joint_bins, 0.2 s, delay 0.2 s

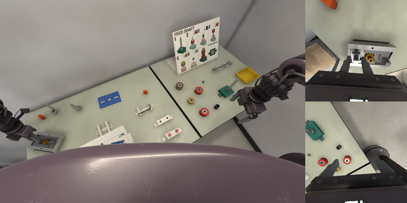R joints 121 89 -132 113 -79 -4 -156, 360 -421 193, 0 0 -100, -100 0 0, 110. L joints 82 82 -126 66 -60 11 -111, 260 650 57, -21 3 -98, -14 -99 0, 33. Torso joints 852. Base. Camera 120 0 725, 48 -1 -88, -1 -100 0

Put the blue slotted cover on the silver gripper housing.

128 127 128 127 128 128 128 255 132 129 136 139 120 121 158 169 128 128 128 128
